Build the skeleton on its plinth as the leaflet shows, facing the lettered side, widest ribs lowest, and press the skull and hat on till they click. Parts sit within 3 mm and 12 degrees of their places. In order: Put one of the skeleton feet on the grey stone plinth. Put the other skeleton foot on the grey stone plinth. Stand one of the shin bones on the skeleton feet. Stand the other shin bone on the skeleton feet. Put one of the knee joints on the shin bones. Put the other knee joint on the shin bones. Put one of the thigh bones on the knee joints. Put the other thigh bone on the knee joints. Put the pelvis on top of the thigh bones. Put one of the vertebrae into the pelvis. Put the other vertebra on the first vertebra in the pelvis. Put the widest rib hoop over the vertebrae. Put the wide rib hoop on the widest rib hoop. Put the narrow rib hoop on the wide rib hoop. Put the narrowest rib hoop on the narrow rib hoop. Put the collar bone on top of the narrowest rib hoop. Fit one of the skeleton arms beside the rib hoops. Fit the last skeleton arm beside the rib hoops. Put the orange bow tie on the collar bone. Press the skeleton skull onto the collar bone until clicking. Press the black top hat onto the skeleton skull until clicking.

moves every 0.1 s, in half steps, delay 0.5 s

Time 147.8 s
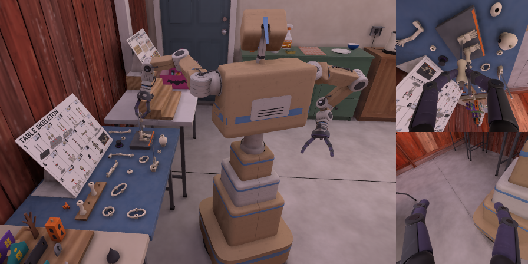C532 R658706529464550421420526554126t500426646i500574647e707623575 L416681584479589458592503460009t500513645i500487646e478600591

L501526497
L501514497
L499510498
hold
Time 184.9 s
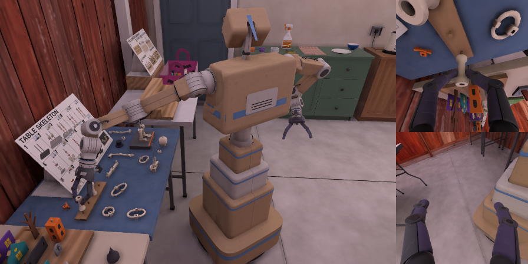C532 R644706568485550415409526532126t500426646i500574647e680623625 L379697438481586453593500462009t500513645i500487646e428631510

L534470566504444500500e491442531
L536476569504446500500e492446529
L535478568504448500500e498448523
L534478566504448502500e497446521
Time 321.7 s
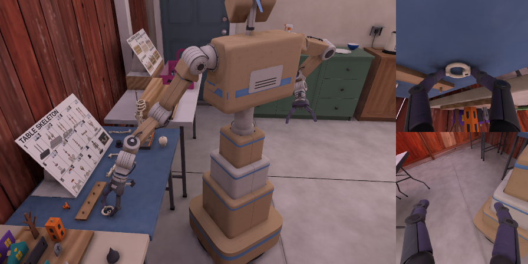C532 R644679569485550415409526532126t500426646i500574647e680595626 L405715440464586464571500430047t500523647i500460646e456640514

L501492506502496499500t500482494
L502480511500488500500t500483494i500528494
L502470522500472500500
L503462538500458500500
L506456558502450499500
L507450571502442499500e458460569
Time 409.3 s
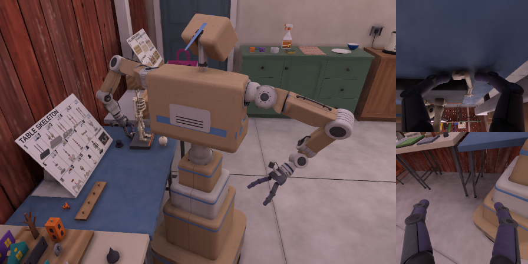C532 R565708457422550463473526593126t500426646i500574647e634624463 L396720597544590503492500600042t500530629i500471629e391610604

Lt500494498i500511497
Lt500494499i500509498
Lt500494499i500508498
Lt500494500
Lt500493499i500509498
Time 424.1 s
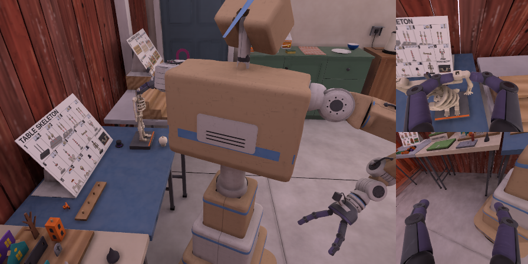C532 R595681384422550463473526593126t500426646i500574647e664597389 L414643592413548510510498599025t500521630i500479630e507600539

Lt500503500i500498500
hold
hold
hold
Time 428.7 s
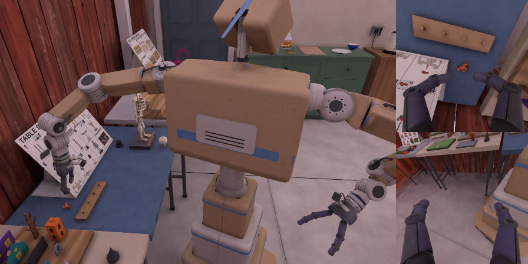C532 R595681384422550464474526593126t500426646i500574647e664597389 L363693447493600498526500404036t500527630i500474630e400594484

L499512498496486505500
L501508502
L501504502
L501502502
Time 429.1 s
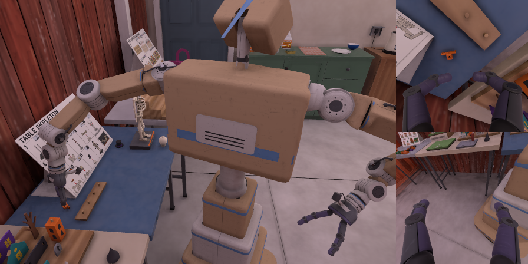C532 R595681384422550464474526593126t500426646i500574647e664597389 L358700438485598488565500424036t500527630i500474630e401599477

hold
hold
hold
hold
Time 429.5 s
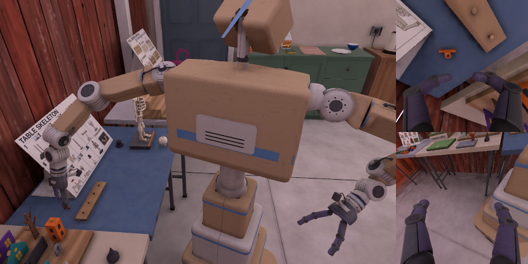C532 R595681384422550464474526593126t500426646i500574647e664597389 L358703438484598485570501428036t500527630i500474630e401600477

hold
L502496503
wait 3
Lt500502502i500498502
Lt500511510i500488511
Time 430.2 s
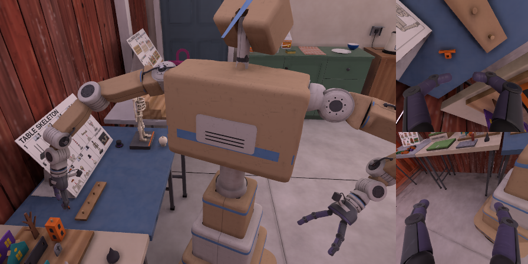C532 R595681384422550464474526593126t500426646i500574647e664597389 L358703438484598485569501428036t500527630i500474630e401601477

Lt500527516i500470517
Lt500536514i500464514
Lt500532506i500469506
Lt500521500i500479500
hold
Lt500505499
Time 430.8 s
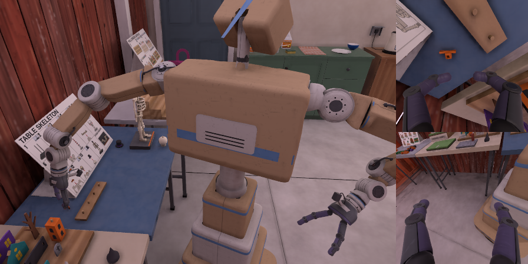C532 R595681384422550464474526593126t500426646i500574647e664597389 L358703438484598485569501428043t500530634i500471634e401601478

hold
Lt500488500i500512500
hold
Lt500489499i500510499
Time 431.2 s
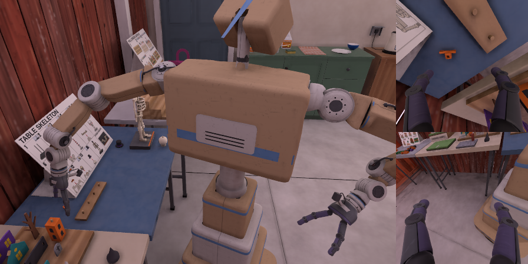C532 R595681384422550464474526593126t500426646i500574647e664597389 L358703438484598485569501428122t500570647i500431647e401601478

Lt500493499i500510499
Lt500494500i500511500
Lt500495500i500512500
Lt500495500i500512500
Lt500493500i500512500
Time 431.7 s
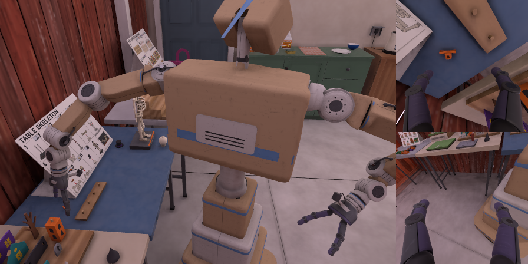C532 R595681384422550464474526593126t500426646i500574647e664597389 L358703438484598485569501428112t500565647i500436647e401601478

Lt500492500i500512500
Lt500492500i500512500
Lt500492500i500512500
Lt500492500i500512500
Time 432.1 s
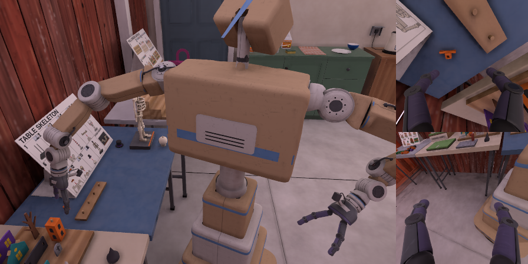C532 R595681384422550464474526593126t500426646i500574647e664597389 L358703438484598485569501428089t500556646i500450647e401601478

Lt500492500i500512500
Lt500489500i500505500
Lt500488500i500505500
Lt500488500i500503500
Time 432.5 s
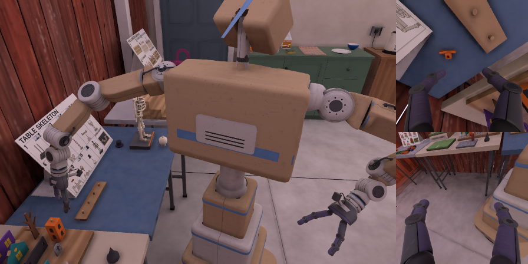C532 R595681384422550464474526593126t500426646i500574647e664597389 L358703438484598485569501428069t500548646i500462647e401601478

Lt500499499
Lt500496499i500510498
Li500502499
Lt500492499i500508498
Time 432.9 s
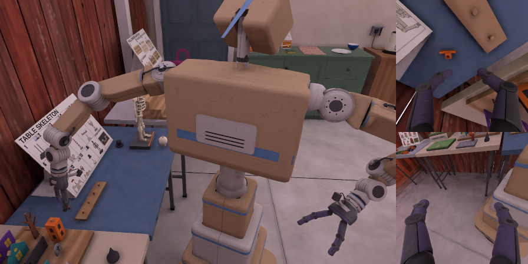C532 R595681384422550464474526593126t500426646i500574647e664597389 L358703438484598485569501428043t500535646i500475647e401601478

Lt500497501i500496501
Lt500498500i500502500
Lt500500501i500495501
hold
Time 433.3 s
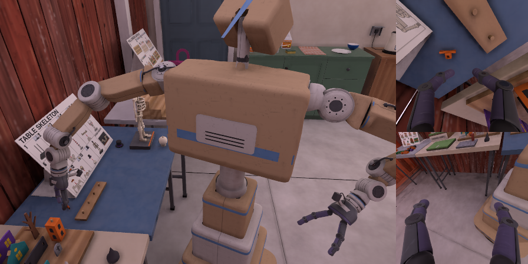C532 R595681384422550464474526593126t500426646i500574647e664597389 L358703438484598485569501428030t500528646i500481646e401601478

L498502508
L493508519
L489516528
L485522533500498500500
L489528531
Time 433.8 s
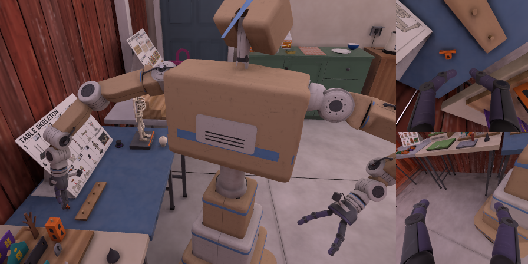C532 R595681384422550464474526593126t500426646i500574647e664597389 L358703438484598485569501428024t500523646i500482646e401601478

L494532520500500500500e506520482
L496532512e507522477
L498526504e509522480
L501520502e508520486
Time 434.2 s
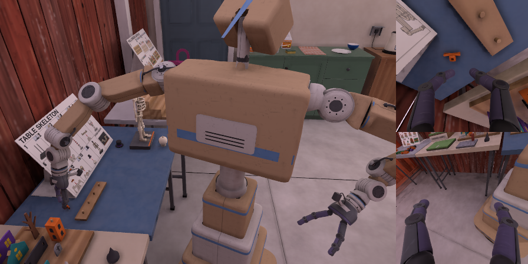C532 R595681384422550464474526593126t500426646i500574647e664597389 L356705442484598485569501428027t500523646i500479646e401602478

L500512500e505512490
L501506502
L501504502
hold
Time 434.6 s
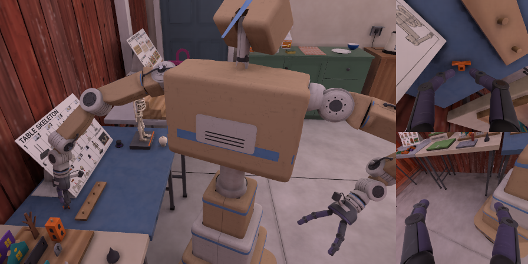C532 R595681384422550464474526593126t500426646i500574647e664597389 L354713447485598486570500429028t500523646i500478646e403608473

hold
L500506500t500495500i500504500
L499506498
hold
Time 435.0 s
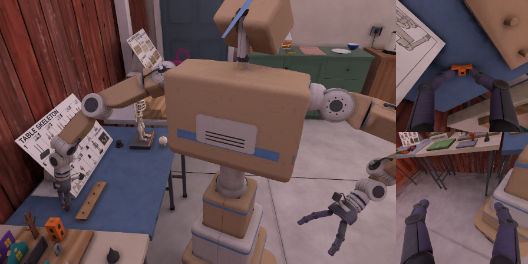C532 R595682384422550464474526593126t500426646i500574647e664597389 L354715447485598485570500428027t500522646i500478646e404609472

Lt500495500i500504500
hold
Lt500496500i500504500
Lt500496500i500504500
Lt500496500
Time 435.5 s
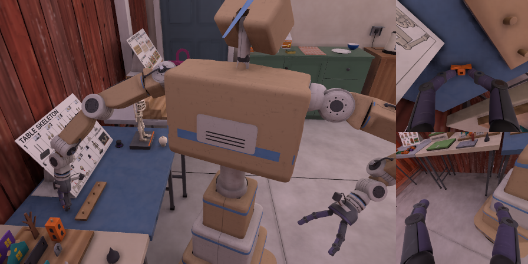C532 R595682384422550464473526593126t500426646i500574647e664597389 L354715446485598485570500429022t500519646i500481646e404610472

Lt500498500i500501500
Lt500496498i500505498
Lt500492496i500512495
L499500506t500488495i500517493
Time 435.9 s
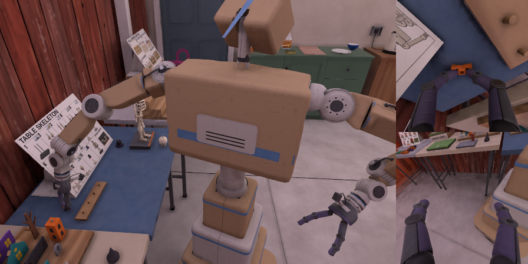C532 R595682384422550464473526593126t500426646i500574647e664597389 L354715446485598485570500429015t500516646i500485646e404610472

L500490504
L505476504t500492497i500512495
L512464504t500496499i500507498
L519458507t500497499i500505498
L526456507
L532456510t500495499i500507498
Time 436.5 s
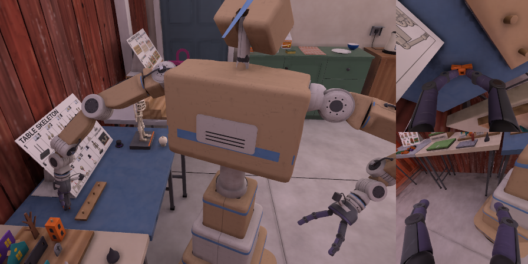C532 R595681384422550464474526593126t500426646i500574647e664597389 L354715446485598485570500428011t500514645i500487645e404609473

L537454514t500494498i500509497
L539452521t500493497i500510496
L542450526t500492497i500512495
L545446534t500491496i500514494
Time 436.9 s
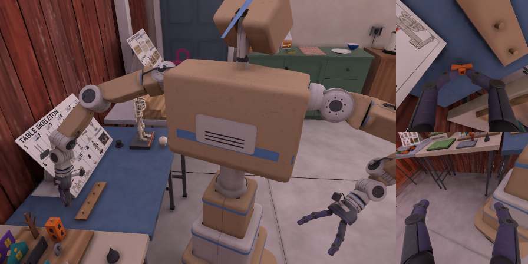C532 R595681384422550464474526593126t500426646i500574647e664597389 L356709447484598486570501428012t500515645i500487646e401602479

L545442542t500490496i500516493
L547436553
L546432563
L542432571t500489496
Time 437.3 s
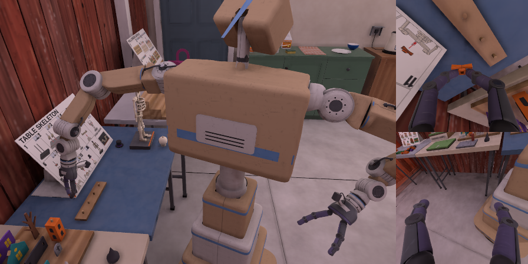C532 R595681384422550464474526593126t500426646i500574647e664597389 L364700450484598486570501428011t500515645i500487646e400593491

L538432575
L536436577501504497500
L534438580501508497500
L533438583499510498500
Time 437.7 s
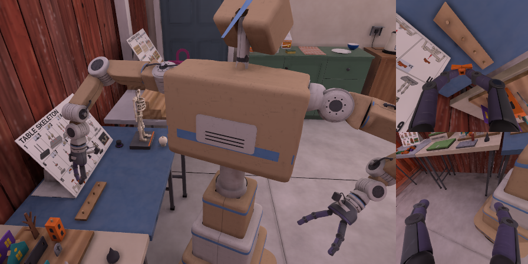C532 R595681384422550464474526593126t500426646i500574647e664597389 L374687460483598486570501428011t500514645i500487646e405584507

L531438584498512501500
L529440584498516501500
L528444586497518502500
L528448586496518505500
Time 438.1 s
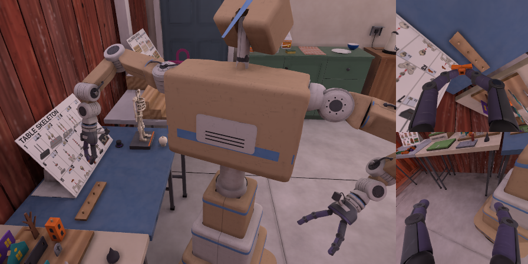C532 R595681384422550463473526593126t500426646i500574647e664597389 L382672476483598485569501428010t500514645i500487646e417576525

L527448589496518505500
L526450587496518505500e598488524
L526452587495520508500t500491497i500513495e597488515
L526460583497520507500t500490496i500515494e581470501
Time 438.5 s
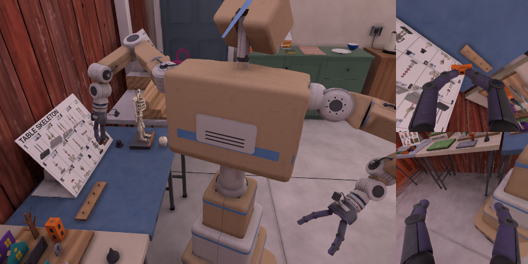C532 R595681384422550463473526593126t500426646i500574647e664597389 L390658497481597486560501420010t500514645i500487646e441566541

L521464579499520503500t500491497i500513495e555434482
L520464582500520500500t500495498i500508497e536416468
L524462591500522500500t500496499i500506498e531420462
L525464593502522499500t500496498e517440466
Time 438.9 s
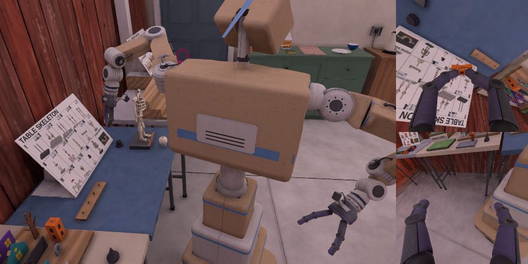C532 R595681384422550463473526593126t500426646i500574647e664597389 L395648514475596486550500414010t500514645i500487646e457563546

L527466596503522493500e502456473
L524472596502522492500e488472481
L523474597503524489500e477480486
L523478589503524489500e471488492
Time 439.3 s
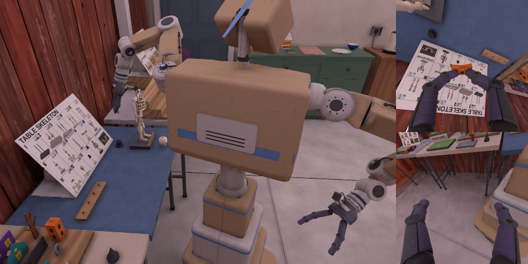C532 R595681384422550463473526593126t500426646i500574647e664597389 L400640533470595488536500407011t500514646i500487646e471551543

L521484579503522489500t500495498i500507497e469496496
L517488565502518492500i500507498e470500497
L511494545501514494500e475500497
L506500529502512496500e483502499
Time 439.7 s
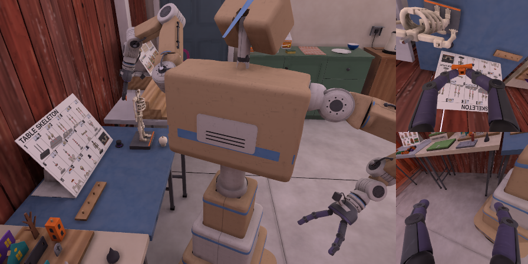C532 R595681384422550463474526593126t500426646i500574647e664597389 L406633554472596494520500402012t500515646i500486646e472540537

L504504518502510499500t500496499e489504502
L504506510502508499500e494502501
L501506502502506499500e496500500
Le497500499
